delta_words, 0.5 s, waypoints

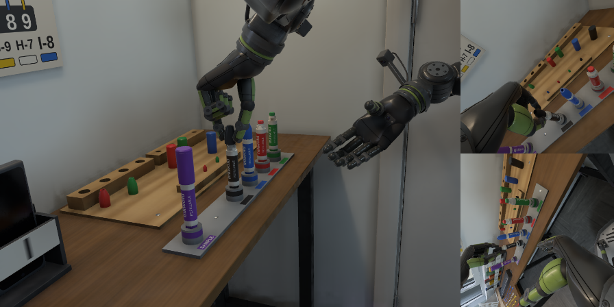R 200 206 743, -67 -8 -74, -49 79 37, 96, tips 15 -12 123, 21 106 124, 4 106 125, -13 107 122, -28 104 102. L -13 182 679, -4 100 -7, 85 0 -53, 5, tips 15 -33 124, 16 -61 125, 7 -45 62, -10 -42 56, -22 -42 51. Camera 1045, -2 30 95, 100 6 0

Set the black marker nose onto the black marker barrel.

R right 0t500500500 L down 8 tipaway 0 close 5t501491497i502509497m500500500r500500500l500500500
